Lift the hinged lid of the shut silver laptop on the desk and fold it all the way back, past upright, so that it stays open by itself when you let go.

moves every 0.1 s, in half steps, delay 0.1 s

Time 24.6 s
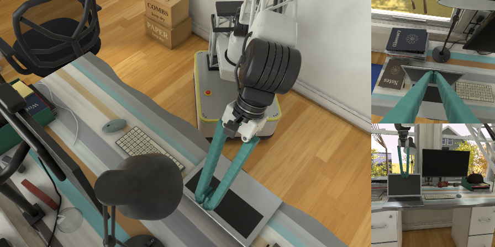C554 R518695323477594475427500568000e567590475

R494502490
R496500494
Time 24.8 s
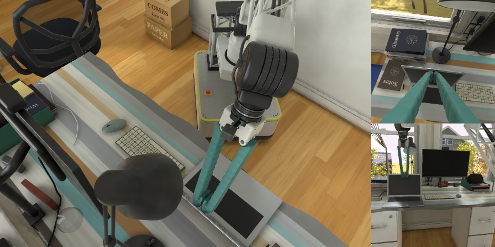C554 R517695322477594475427500568000e566590474

hold
hold
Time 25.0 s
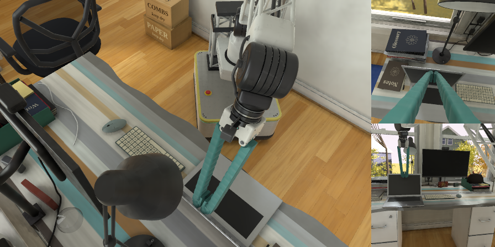C554 R517695322476594475427500568000e566590474

hold
R502500502
R508496506500500500540
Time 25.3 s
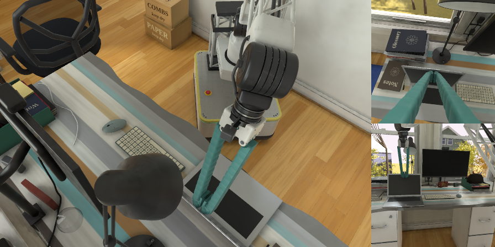C554 R517695322476594474427500568000e567590475

R514492514500500500540
R521486525500500500540
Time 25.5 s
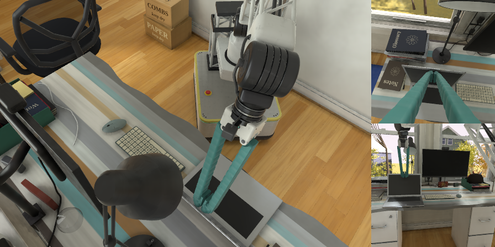C554 R518694323476594474427500568000e567589476

R537474541500500500540
R552458555500500500540
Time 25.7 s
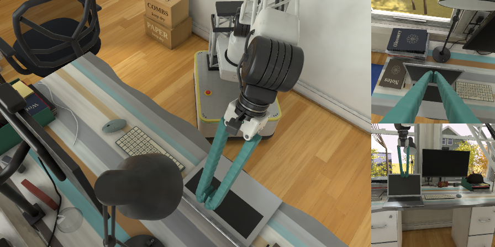C554 R522692327476594474427500568010e570586480

R558454564502500500540
R556456562502500498540
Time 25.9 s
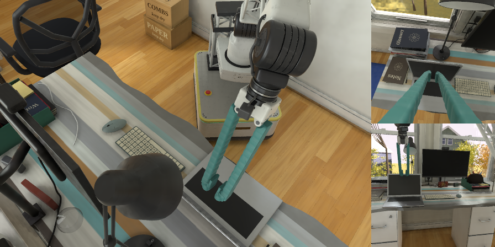C554 R528687334476593474427500568027e573580488

R556460560502500498540
R554460560502500498540
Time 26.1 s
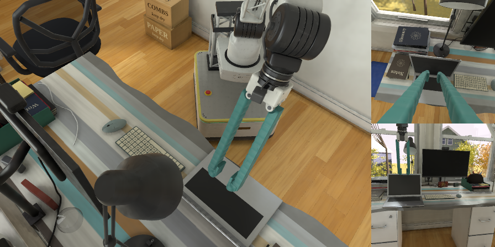C554 R534683340476593473427500568045e576576495

R556464560504500498540
R558464562504500498540
